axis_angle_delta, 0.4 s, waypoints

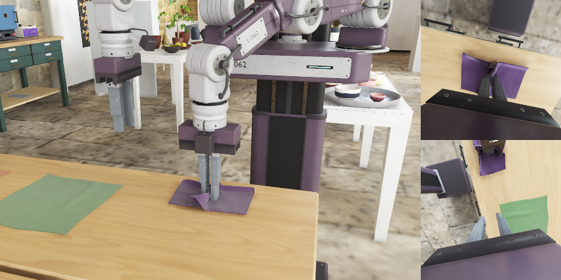R 464 -305 132, 0 0 -100, 100 1 0, 30. L 505 -100 14, 0 0 -100, 2 100 0, 8. Camera 1159 91 376, -90 -26 -34, -28 96 -1

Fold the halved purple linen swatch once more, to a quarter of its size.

right position: 0.1 0.0 0.0
left position: 0.0 0.0 0.4; rotation: 0.81 0.39 0.43 0.2
